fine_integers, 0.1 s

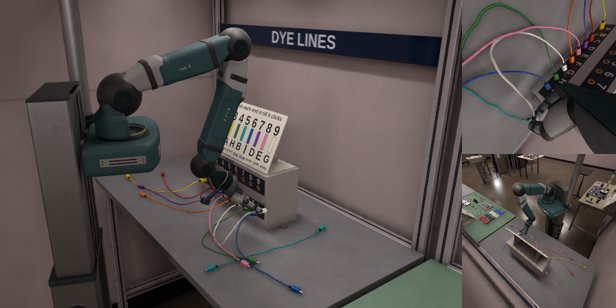R 447 35 116, 75 -47 -46, 22 84 -49, 1, tips 15 35 123, 17 58 125, 6 45 63. Base. Camera 118 -1139 737, 19 92 -34, 98 -21 -1
44725,3533,11598,-414,21284,-6984,93,1511,3531,12322,1678,5774,12465,641,4475,6321,0,0,0

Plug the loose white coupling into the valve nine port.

44308,8442,11227,-3828,20643,-6958,0,1981,6043,11211,2090,3151,11168,640,4475,6308,-11,0,4
